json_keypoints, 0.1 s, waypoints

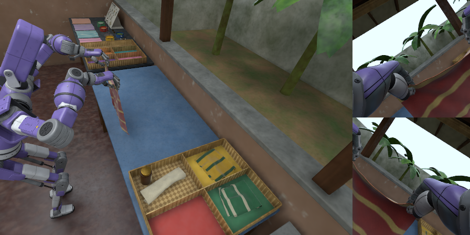R 545 -131 412, 52 10 -85, 84 15 53, 0, tips 15 40 123, 22 54 126, 5 53 124, -13 48 122. L 545 120 412, 52 -9 -85, -83 14 -53, 0, tips 15 -43 122, 21 -56 125, 4 -55 124, -13 -51 122. Base. Camera 384 -1074 1025, 40 64 -66, 89 -44 11
{"right": {"points": [483.1, -142.5, 513.4, 537.1, -132.2, 406.3, 553.8, -129.2, 416.8], "thumb": [15.2, 40.0, 123.4], "index": [22.2, 53.7, 125.8], "middle": [4.6, 53.3, 124.5], "ring": [-12.5, 47.8, 122.1]}, "left": {"points": [482.0, 130.5, 513.7, 536.6, 121.1, 406.8, 553.3, 118.3, 417.4], "thumb": [14.9, -43.4, 122.3], "index": [20.7, -56.4, 125.2], "middle": [4.4, -54.7, 124.1], "ring": [-12.6, -51.1, 121.6]}, "base": [0.0, 0.0, 0.000]}

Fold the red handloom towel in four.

{"right": {"points": [484.6, -143.0, 513.5, 537.9, -132.2, 406.1, 554.7, -129.3, 416.6], "thumb": [17.0, 54.0, 118.4], "index": [20.4, 41.7, 120.8], "middle": [4.3, 50.5, 123.0], "ring": [-12.5, 47.7, 122.1]}, "left": {"points": [482.1, 131.4, 514.1, 536.4, 121.7, 407.1, 553.0, 118.6, 417.7], "thumb": [16.3, -52.7, 118.4], "index": [20.3, -47.2, 122.1], "middle": [3.8, -52.1, 123.0]}, "base": [0.6, 0.5, 0.000]}
